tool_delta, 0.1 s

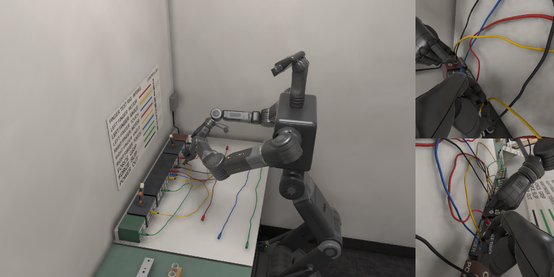R -96 1234 1922, -61 79 9, -24 -7 -97, 0, tips 17 39 106, 18 60 108, 6 45 62, -10 43 56, -22 42 51. L -147 1254 1768, -64 77 -6, -21 -24 -95, 1, tips 16 -35 107, 18 -57 109, 7 -45 63, -10 -43 56, -22 -42 51. Base. Camera 1296, -1 53 85, 100 1 0

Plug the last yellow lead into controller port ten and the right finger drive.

R500500508499500499501t503520486i504480487m500500500r500500500l501499501 L498497506501500501499t503479486i505519486m500501500r500499499l500500500 B500500500
